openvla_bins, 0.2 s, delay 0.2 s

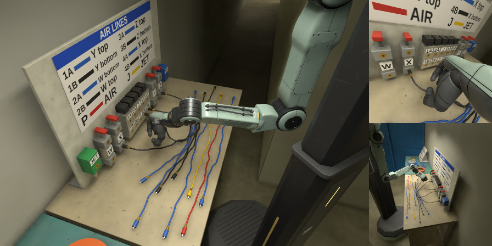R -131 66 941, -36 79 51, -41 -62 67, 10, tips 22 36 128, 23 77 131, 8 52 89, -14 48 80. Base. Camera 762, 0 -76 -66

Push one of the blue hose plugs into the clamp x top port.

133 154 119 122 109 113 21 128 128 128 128 128 128 128 128 128 128 128 128 128 128 128
